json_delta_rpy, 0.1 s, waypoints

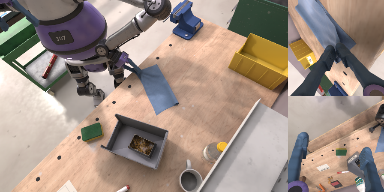R 375 30 421, 0 0 -100, 0 100 0, 100. L 359 391 43, 33 71 -62, -26 -57 -78, 2. Camera 896 475 783, -46 -7 -89, 6 99 -11

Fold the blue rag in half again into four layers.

{"right": {"position": {"x": 0.1, "y": 0.1, "z": -0.5}}, "left": {"position": {"x": -0.1, "y": -1.0, "z": 0.6}, "rotation": {"roll": 6.9, "pitch": -3.1, "yaw": 0.1}, "grip": 0.04}}
